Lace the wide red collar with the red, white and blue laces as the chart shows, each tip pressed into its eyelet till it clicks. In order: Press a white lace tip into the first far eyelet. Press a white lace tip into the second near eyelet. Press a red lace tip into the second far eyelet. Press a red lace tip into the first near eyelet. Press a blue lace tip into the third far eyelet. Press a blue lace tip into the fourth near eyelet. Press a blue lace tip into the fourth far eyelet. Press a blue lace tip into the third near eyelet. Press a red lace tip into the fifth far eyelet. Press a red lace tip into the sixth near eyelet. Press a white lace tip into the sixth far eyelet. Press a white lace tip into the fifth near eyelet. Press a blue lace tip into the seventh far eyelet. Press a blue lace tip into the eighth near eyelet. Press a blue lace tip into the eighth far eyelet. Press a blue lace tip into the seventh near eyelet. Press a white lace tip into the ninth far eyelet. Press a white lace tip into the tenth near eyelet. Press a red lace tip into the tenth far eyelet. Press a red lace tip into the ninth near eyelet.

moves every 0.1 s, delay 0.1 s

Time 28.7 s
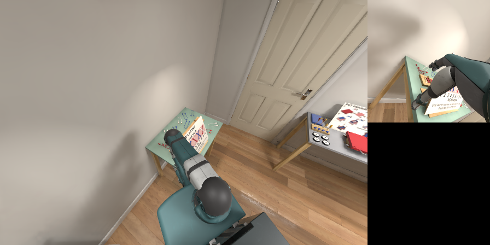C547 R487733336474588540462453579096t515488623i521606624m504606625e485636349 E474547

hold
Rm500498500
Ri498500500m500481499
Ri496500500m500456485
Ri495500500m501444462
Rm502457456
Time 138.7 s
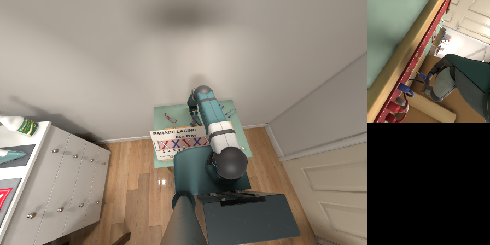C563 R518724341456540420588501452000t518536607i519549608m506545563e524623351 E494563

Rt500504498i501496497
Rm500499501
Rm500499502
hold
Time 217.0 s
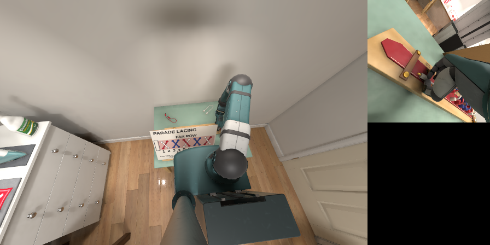C563 R567736359482598500496500400000t517537607i519553608m506544574e563605350 E494563

Rt500504500i500500501
Rt500505500
Rt500501499i500498499
Rt501504497i501495498m500500499
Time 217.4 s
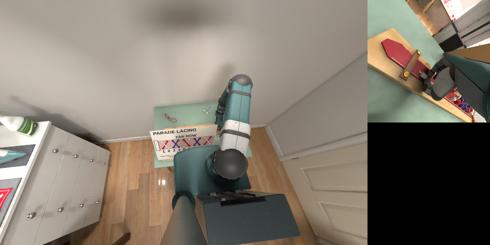C563 R567736359482598500496500400000t517539607i519554608m506544574e563605350 E494563

Rt501506496i501492496m500500497
Rt501508496i502492496
R501500501m500500497
R501498501m500500497
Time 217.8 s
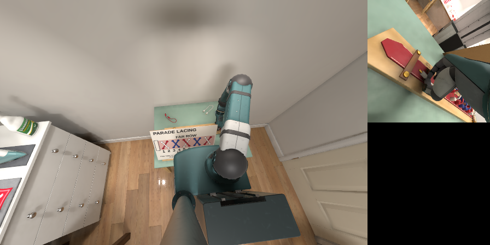C563 R567736359482598500496500400000t518539607i520552608m506544571e563605350 E494563

R501493500t500507496m500500497
R500486499t500505497i499495497m500500497
R500481500t499503498i498496498m500500497
R500481500m501500497
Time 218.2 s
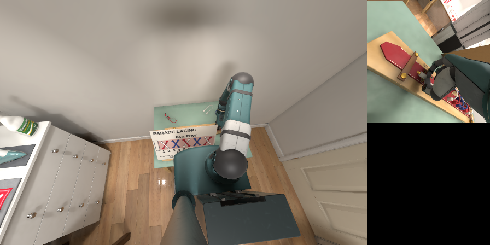C563 R567732359482598501496500400000t519538607i521552608m506544568e563602349 E494563

R500488500
hold
R500499500
hold
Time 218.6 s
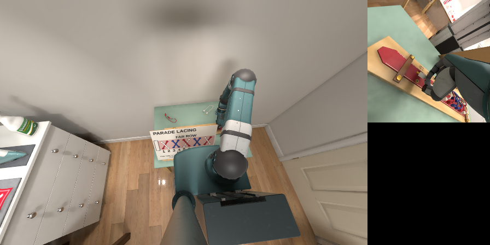C563 R567728359482598501496500400000t518538607i519552608m507544565e562597349 E494563

hold
hold
hold
hold
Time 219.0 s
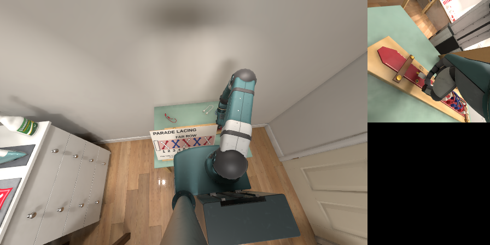C563 R567728359482598501496500400000t518538607i519552608m507544565e562597349 E494563

hold
hold
hold
hold
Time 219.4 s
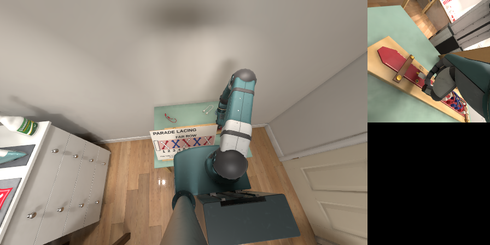C563 R567728359482598501496500400000t518538607i519552608m507544565e562597349 E494563

hold
R495488498499495503500
R487477496498490507500
R472475492495481513500
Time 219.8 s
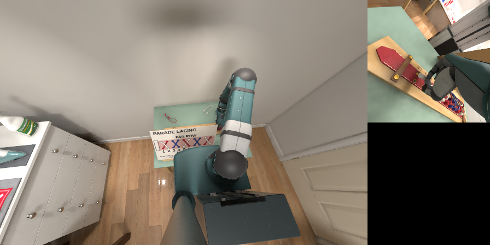C563 R565725358479598499500499400000t518538607i519552608m507544565e562595348 E494563

R459480489493473517500t500506497i501495497m499501499
R451489488492469519500
R449496487491469520500t500507496i501494496m500501498
R450499487489469520500t500508496
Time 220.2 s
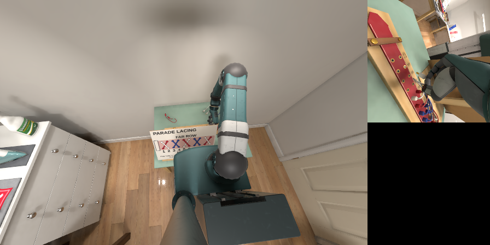C563 R549718354463591482533495406000t518538607i519552608m506545565e551591350 E494563

R451499488489470520500i502493496
R455500488489472518500
R463502489490477516500
R482506491493487512500
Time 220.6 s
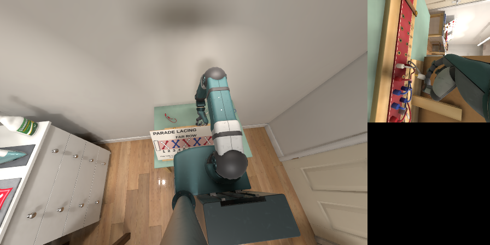C563 R526716347455571446575497433000t519538607i522552608m507545563e533597352 E494563

R501509494495496507500t499507496i497494496
R508506497t499505497i497496497
R505502499500501502500t499504498i498497498
R501500500i501496498m500499501
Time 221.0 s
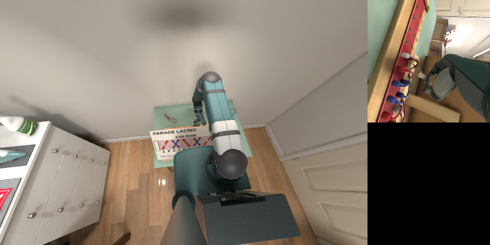C563 R524719344453564439579500439000t517538607i519552608m507545563e529603352 E494563

hold
hold
Rm500500501
hold
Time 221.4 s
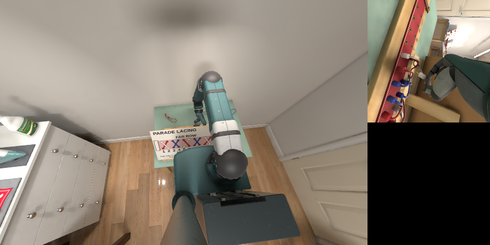C563 R524719344453564439579501439000t517538607i519552608m507544564e529603352 E494563

hold
R500504500
R499509499
R499515499
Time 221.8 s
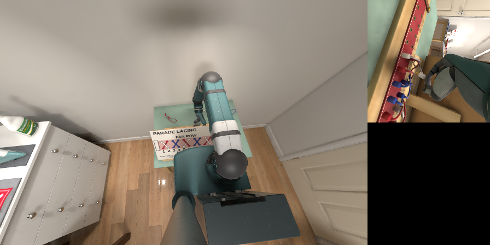C563 R524720344453564439579501439000t517538607i519552608m507544565e529603352 E494563

R500518499500500500500
R500515500
R500510500
R500506500
